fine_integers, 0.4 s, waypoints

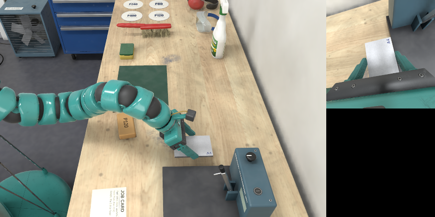R 502 -744 82, 44 -43 -79, -70 -71 0, 79. Camera 45 -1056 796, 51 49 -71, 69 -72 0
50192,-74431,8240,25526,-10479,8780,7933

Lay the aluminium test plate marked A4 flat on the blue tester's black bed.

42905,-81540,8130,25526,-10490,8783,6936
